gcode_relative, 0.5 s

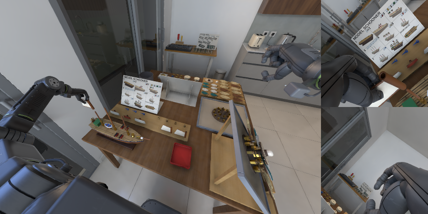R 523 -140 1381, 66 24 -71, 67 24 71, 11, tips 14 22 91, 15 56 91, 6 36 62, -8 33 56, -18 33 50. L 443 658 1069, 0 1 -100, -100 1 0, 1, tips 12 -31 104, 20 -45 105, 4 -45 105, -8 -36 47, -18 -35 43. Base. Camera 130 31 1516, 67 26 -69, 35 -94 0

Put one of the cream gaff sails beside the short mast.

T1 G91 G1 X0.0 Y0.0 Z0.0 A0.0 B0.0 C0.0 S11.8
T2 G91 G1 X-0.2 Y-0.3 Z-26.0 A2.6 B0.5 C-0.5 S0.0
